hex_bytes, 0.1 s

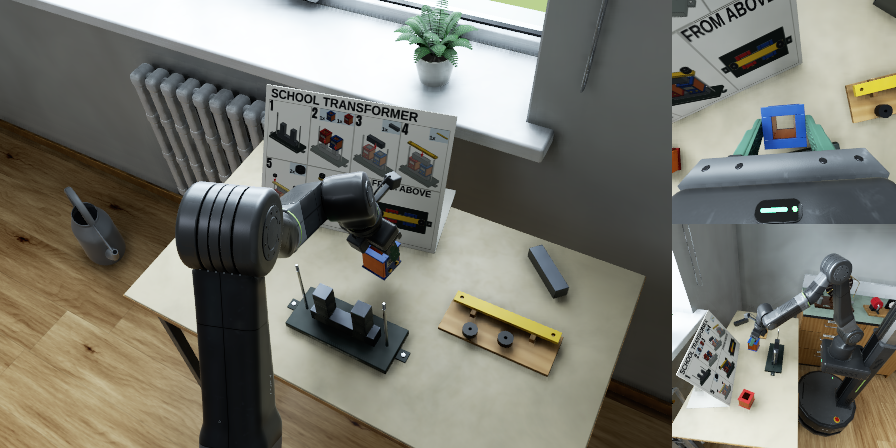R -9 991 754, 20 95 24, 77 0 -64, 58. Base. Camera 1110, -8 77 64, 100 10 0

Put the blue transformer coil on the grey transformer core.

7BF7ED77B7BC7ED8C1912800800800
